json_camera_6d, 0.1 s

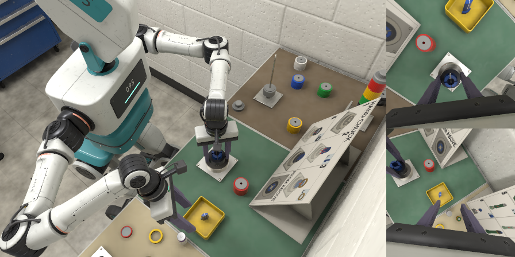R -14 244 837, 44 58 68, 16 70 -69, 64. L 83 97 1055, 8 58 81, -99 16 -2, 59. Camera 970, -8 -58 -81
{"right": {"position": [-0.014, 0.244, 0.837], "rotation": [0.884, -0.413, -0.220, 0.155, 0.703, -0.694], "gripper": 0.064}, "left": {"position": [0.083, 0.097, 1.055], "rotation": [0.142, 0.800, -0.582, -0.987, 0.160, -0.021], "gripper": 0.059}}

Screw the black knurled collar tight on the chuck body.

{"right": {"position": [-0.014, 0.244, 0.837], "rotation": [0.884, -0.413, -0.220, 0.155, 0.703, -0.694], "gripper": 0.064}, "left": {"position": [0.084, 0.099, 1.054], "rotation": [0.142, 0.800, -0.582, -0.987, 0.160, -0.021], "gripper": 0.073}}
